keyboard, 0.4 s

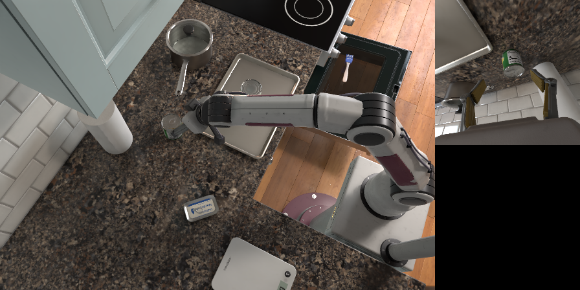R -104 951 494, -44 83 35, -62 0 -79, 114. Camera 1083, 1 92 39, 100 -1 0

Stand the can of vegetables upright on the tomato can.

> a16 f12
